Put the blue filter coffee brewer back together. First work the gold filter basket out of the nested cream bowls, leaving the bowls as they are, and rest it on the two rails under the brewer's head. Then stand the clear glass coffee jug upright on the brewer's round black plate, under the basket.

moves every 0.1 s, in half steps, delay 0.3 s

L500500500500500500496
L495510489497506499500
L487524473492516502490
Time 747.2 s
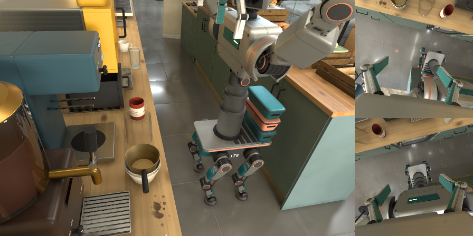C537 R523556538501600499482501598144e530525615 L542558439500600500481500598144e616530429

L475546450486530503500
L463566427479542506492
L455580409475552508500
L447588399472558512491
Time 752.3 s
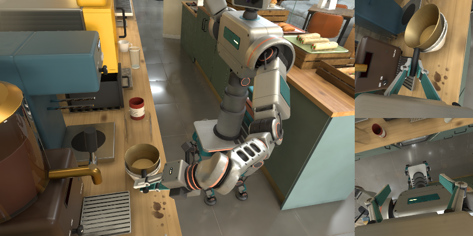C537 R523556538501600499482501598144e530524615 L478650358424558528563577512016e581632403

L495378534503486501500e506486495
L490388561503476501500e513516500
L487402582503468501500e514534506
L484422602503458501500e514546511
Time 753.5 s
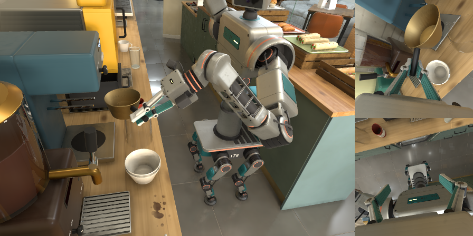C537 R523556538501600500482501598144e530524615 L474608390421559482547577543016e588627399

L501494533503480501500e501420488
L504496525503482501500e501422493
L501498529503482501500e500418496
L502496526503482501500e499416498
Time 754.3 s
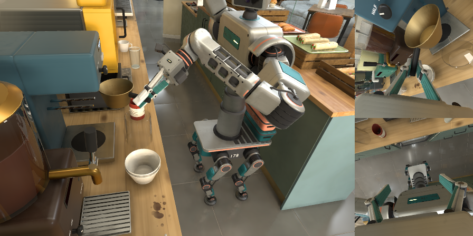C537 R523556538501600500482501598144e530524615 L474606407432559455528576558016e585601396

L504494530502478499500e468420525
L504494530500476500500e462428528
L504496540501470502500e445420543
L505496555501460502500e425410560
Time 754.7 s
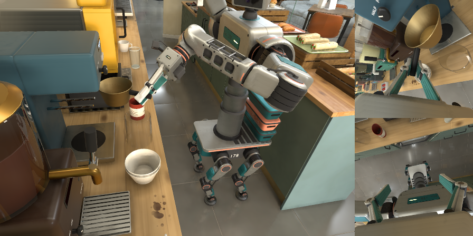C537 R523556538501600500482501598144e530524615 L474606412438558447520577561016e581586398

L507494559501458502500e420412569
L505494551500464500500
L504496531500478500500
hold
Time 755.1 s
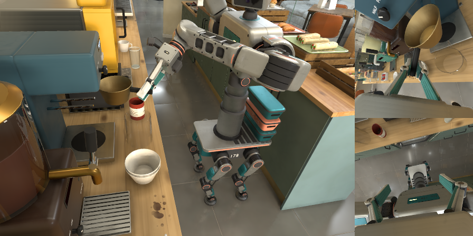C537 R523556538501600500482500598144e530524615 L475606419449559437509576564016e572572405

hold
hold
L499498503499500503500
hold
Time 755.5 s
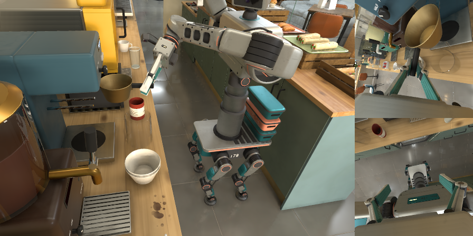C537 R522556538501600499482501598144e530525615 L476605425460559430499576564016e563564413

L500500500
hold
L483500497
L459500494
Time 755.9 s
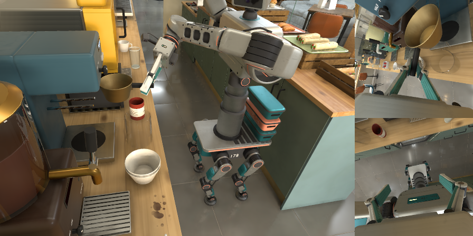C537 R523556538501600499482501598144e530525615 L476605426460559430499577564016e563563413

L429500488498502501500
L411502484
L402500482
L399500481499504503500
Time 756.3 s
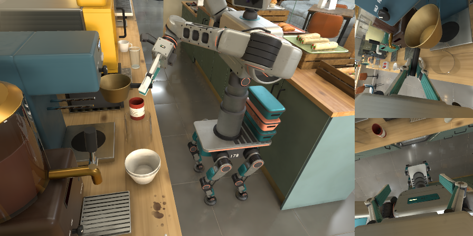C537 R523556538500600499482501598144e530525615 L474605425460559429499577564016e561564414

L400500483
L403504484497506504500
L422512487
L452522493
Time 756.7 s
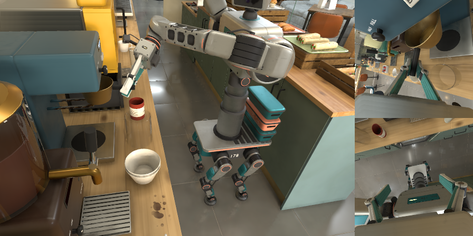C537 R523556538500600499482501598144e530524615 L458606422460559429500577564016e552567419

L479520497
hold
hold
hold
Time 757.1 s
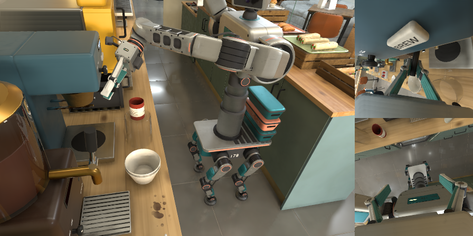C537 R522556538500600499482501598144e530524615 L444608420459558430501577563016e544571424

L500500500501500502500
hold
hold
L498498501500500500500
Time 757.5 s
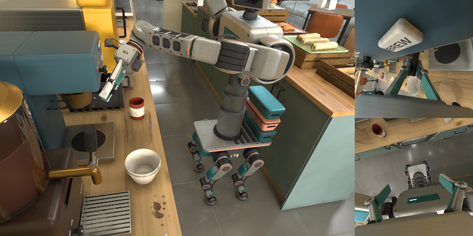C537 R523556538501600499482501598144e530524615 L443609420457557430500578563016e544573424

hold
L500500500501500502500
hold
hold
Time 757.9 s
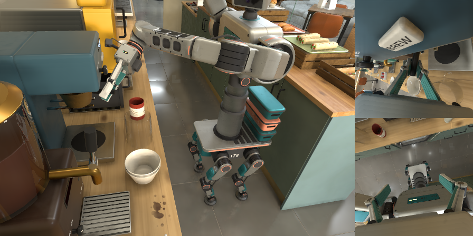C537 R523556538501600499482501598144e530525615 L443609420457557430500577563016e544573424

hold
L500500500499500498530
hold
hold
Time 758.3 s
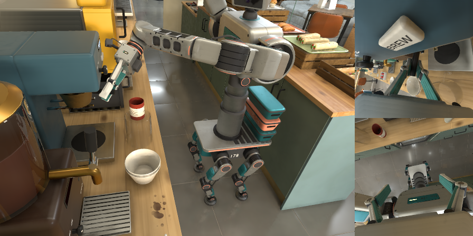C537 R523556538501600499482501598144e530525615 L443609419457557430499577564016e544573423

hold
hold
L515496508499500498500
L537490515501500497504
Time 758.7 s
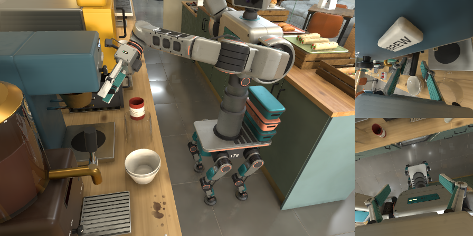C537 R523556538501600499482501598144e530525615 L443609419457557430500577563046e544573424

L567482527504500498500
L592478537510500502520
L602488539524500508500
L600504535541502515519
L584520525551504522500e584570418
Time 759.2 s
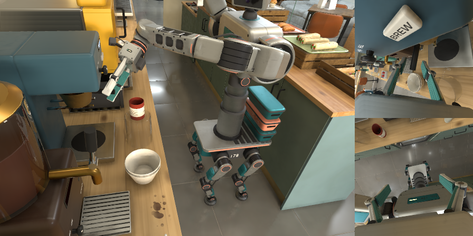C537 R523556538501600499482501598144e530525615 L448608422458558430501577564050e547571422

L569528517554506522500e575606422
Re502500499 L554530509549506522518e565630434
L540530505541506520500e554632451
L530528503534506519500e546620466
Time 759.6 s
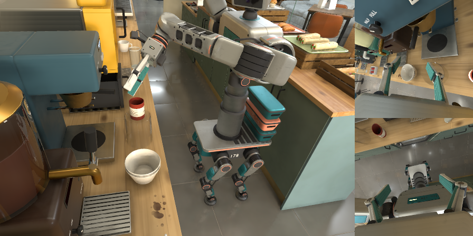C537 R523556539501600499482501598144e530525615 L465607428451566443496564577082e560573411

L525528501529508517500e544616476
L521528503527508518519e542610486
L519532502524508517500e543610492
L516532501522510518500e546606497
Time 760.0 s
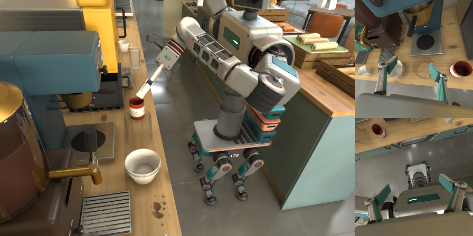C537 R523556538501600499482501598144e530525615 L473613430441572463493541591100e570595401

L515534499521510516500e547604501
L513534500521510516500e548602507
L513538498522510518517e554602514
L511542499521512521500e563602520
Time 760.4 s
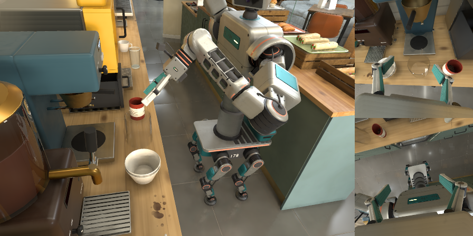C537 R523556538501600499482501598144e530524616 L476617430433570476494527596119e577614399

L511548499521512521500e569606526
L509548500520514522508e564612539
L508546498517512521500
L505538497513510518500
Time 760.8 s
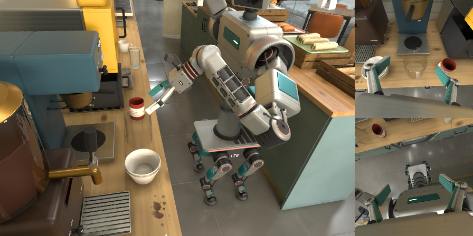C537 R523556538501600499482501598144e530525615 L478624430424564492500512599136e586631401

L504524496
hold
hold
hold
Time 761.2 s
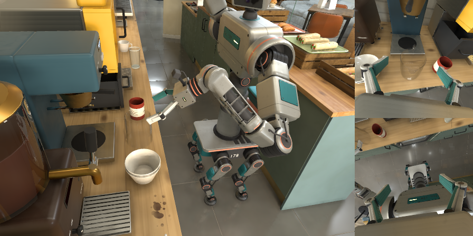C537 R523556538501600499482501598144e530524615 L480632430416555505507502600144e597649408

hold
L497504499502500513500
L491512500504500525500
L473532500504500530500
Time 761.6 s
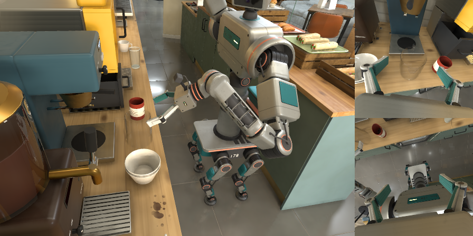C537 R523556538501600499482501598144e530524615 L480633430415553506508501600144e598652409

L453546499501500524496
L438554502501498515500
L435554503499498507492
L443542506
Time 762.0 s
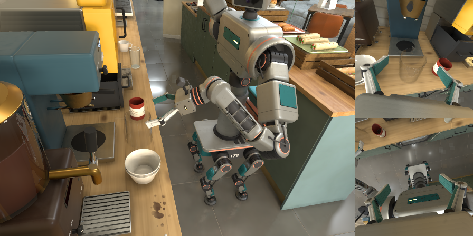C537 R523556538501600499482501598144e530524615 L478635430410544507508500600144e601661416

L455532504
L472518503
hold
hold
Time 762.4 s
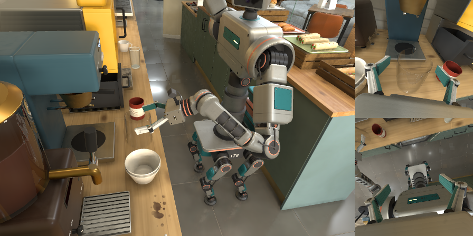C537 R523556538501600499482501598144e530524615 L469643430408538507507500600136e596669424

L500500500500500500460
L500500500500500500460
L500500500500500500460
L500500500500500500460
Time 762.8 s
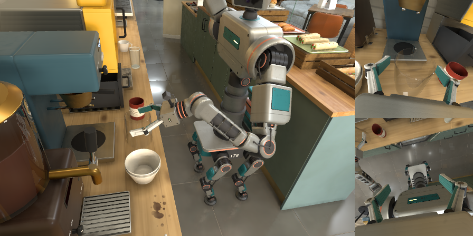C537 R523556538500600499482501598144e530524615 L464646431408538506507501600136e594670426

L500500500500500500460
L500500500500500500490
L500500500500500500490
L500500500500500500490
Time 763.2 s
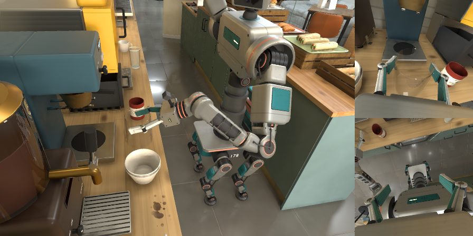C537 R523556538501600499482501598144e530524615 L464646431408538507507501600102e594670426

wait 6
L500478500e495486485
L499456498e486476476
L499438498e479468470
L500442500e479470475
L502460499e486482485
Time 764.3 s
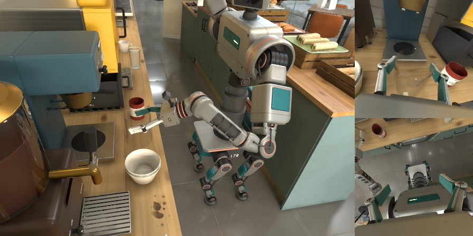C537 R523556538501600499482501598144e530524615 L464646431408538507507501600102e594670425

Le494492492
L500492500501500502500
hold
hold
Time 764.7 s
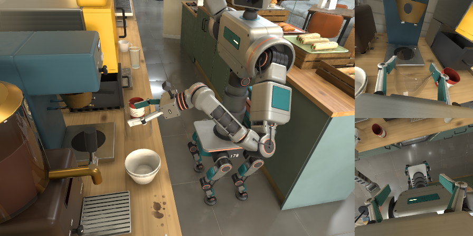C537 R523556538501600499482501598144e530524615 L464637431408538506507501600102e590665421

hold
hold
L478500495500508500500
L451500491500516500500
L416500484500526500500
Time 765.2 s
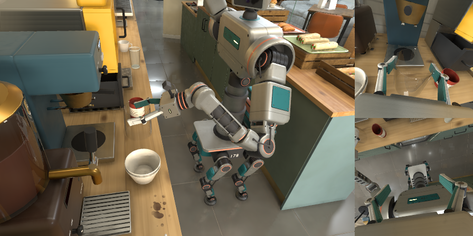C537 R523556538501600499482501598144e530524615 L464636431407537507507500600102e590665421

L396502480500532500500
L384500477500534500500
L381500476498536501500
L382500478498534501500
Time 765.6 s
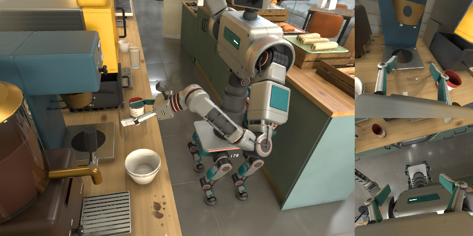C537 R523556538500600499482501598144e530524615 L457636430408537514515500599102e584662420

L385500479498532501500
L397500482500528500500
L411500484500524500500
L426502486500520500500
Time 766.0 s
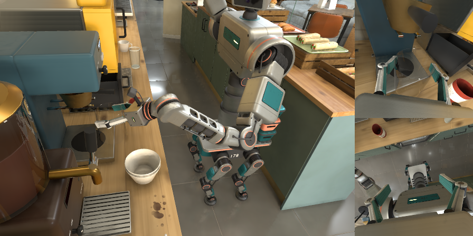C537 R523556538500600499482501598144e530524615 L437637426414538534536500593102e566652420

L444510490498516501500
L464520495
L484520499
hold
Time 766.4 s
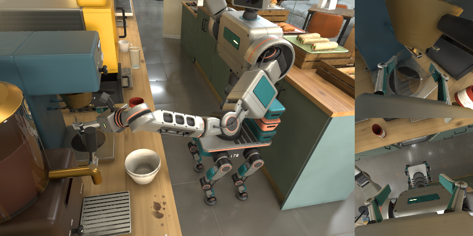C537 R523556538500600499482501598144e530524615 L420637423420537547551500586102e547636424

hold
L500504500500502500500
hold
hold
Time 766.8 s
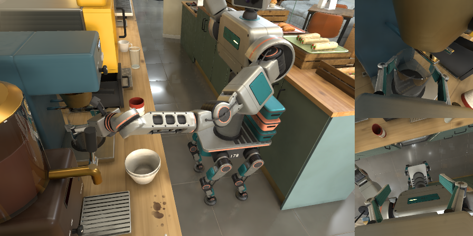C537 R523556538500600499482501598144e530524615 L416640422422537550554501584102e541630427

hold
L500500500
hold
hold
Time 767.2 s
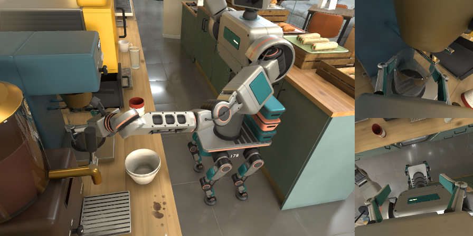C537 R523556539501600499482501598144e530524615 L416640422422537551555501584102e541629427

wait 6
L500500500500500500536
hold
hold
hold
hold
hold
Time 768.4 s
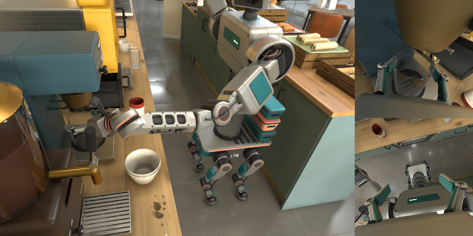C537 R523556538501600499482501598144e530524615 L416640422422537551555501583103e541629427

L510498493
L529492481
L557484463
L588472443
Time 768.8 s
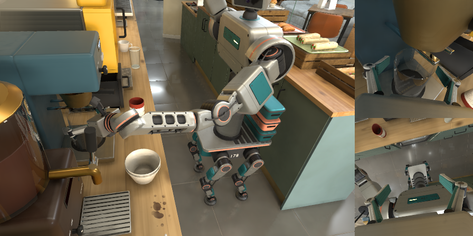C537 R523556538501600499482501598144e530524615 L416640422422537551555501583138e541629427

L607464431500500500500
L614460428
L606464434
L585472447
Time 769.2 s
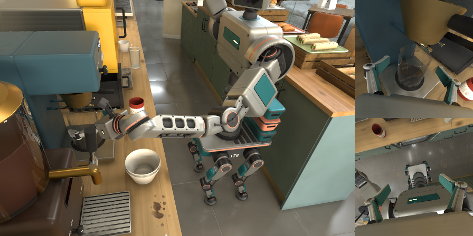C537 R523556538501600499482501598144e530525615 L426637415422537550555501584138e548633421

L558482464
L531490482
hold
L502498499
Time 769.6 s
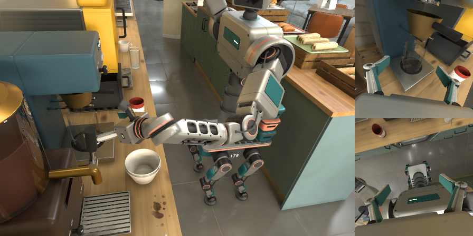C537 R523556538501600499482501598144e530525615 L443631404422537550554501584138e562635412

hold
hold
L500500500
hold
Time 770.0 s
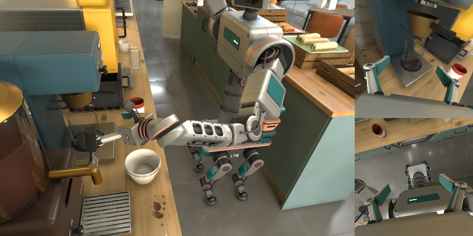C537 R523556538501600499482501598144e530525615 L445630403422537550555501584138e565634410

hold
hold
hold
hold
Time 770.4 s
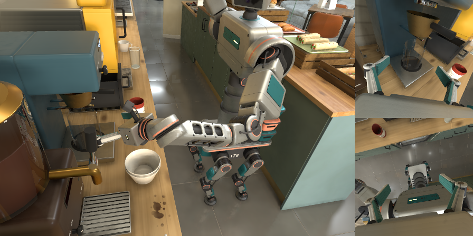C537 R523556538501600499482501598144e530524615 L445630403422537551555501584138e565634410

hold
hold
hold
hold
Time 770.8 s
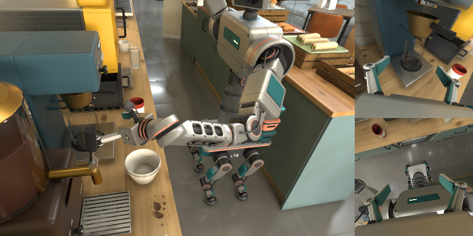C537 R523556538501600499482501598144e530524615 L445630403422537551555501584138e565634410

done
